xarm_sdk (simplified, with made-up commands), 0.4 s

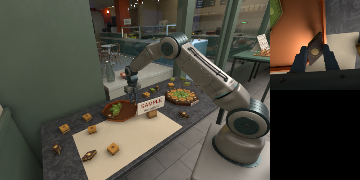R 661 -86 932, 0 0 -100, -31 -95 0, 30. Base. Camera 134 538 1415, 57 -70 -44, -79 -61 -6
arm.set_servo_cartesian([661.0, -86.1, 932.4, 180.0, 0.0, -18.3])
arm.set_gripper_position(231)
base.move(0.0, 0.0, 0.0)

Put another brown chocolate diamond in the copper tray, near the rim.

arm.set_servo_cartesian([661.9, -85.1, 913.0, 180.0, 0.0, -18.3])
arm.set_gripper_position(200)
